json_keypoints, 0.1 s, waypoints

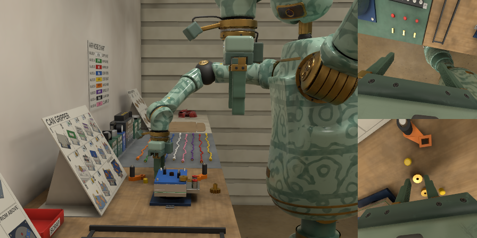R 496 -180 32, 1 1 -100, -18 -98 -1, 33. L 276 413 325, 0 0 -100, 0 -100 0, 110. Base. Camera 324 1140 384, 8 -99 -12, -100 -8 0
{"right": {"points": [494.9, -180.3, 152.4, 501.1, -153.5, 32.6, 491.5, -205.7, 32.2]}, "left": {"points": [275.3, 413.4, 444.8, 275.7, 348.4, 324.8, 275.6, 478.4, 324.8]}, "base": [0.0, 0.0, 0.000]}

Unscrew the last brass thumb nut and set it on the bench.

{"right": {"points": [484.4, -171.5, 190.7, 493.9, -145.7, 70.9, 477.6, -196.2, 70.5]}, "left": {"points": [275.6, 414.1, 444.5, 275.5, 349.0, 324.5, 275.5, 479.0, 324.4]}, "base": [0.1, -0.2, 0.000]}
